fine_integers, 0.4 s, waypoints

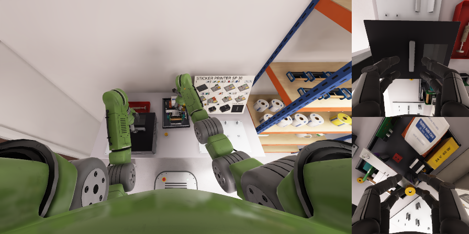R 589 -43 115, 0 0 -100, 72 -69 0, 32, tips 18 -24 147, 18 24 147, -18 17 148, -18 -19 149. L 409 253 187, 0 0 -100, 100 0 0, 46, tips 18 31 147, 18 -31 147, -18 -31 146, -18 31 147. Base. Head 0 60. Camera 100 1 827, 50 0 -87, 0 -100 0
58889,-4284,11463,28857,12312,28,3215,1842,-2388,14656,1842,2426,14656,-1842,1701,14793,-1842,-1899,14870,40864,25270,18747,22156,22253,27,4602,1847,3097,14660,1842,-3105,14665,-1842,-3125,14644,-1842,3123,14659,0,0,0,16,10478

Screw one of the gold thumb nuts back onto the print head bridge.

59237,-4646,11372,30246,8314,-33,3173,1842,-2390,14660,1842,2429,14661,-1842,361,14331,-1842,-930,14603,40857,25283,18746,22158,22254,31,4635,1848,3029,14650,1842,-3060,14602,-1842,-3159,14636,-1842,3156,14651,-9,10,1,11,10476
